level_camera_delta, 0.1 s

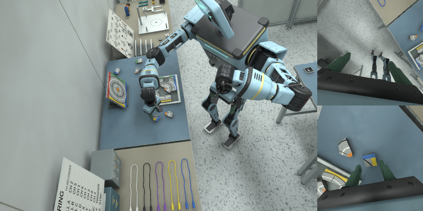R -212 1237 832, 0 100 0, -60 0 -80, 52. L 159 985 685, 0 100 0, -65 0 76, 110. Base. Camera 2158, -12 80 58, 99 15 0

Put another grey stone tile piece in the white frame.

R500502501500500500500 L500500500 B500500500
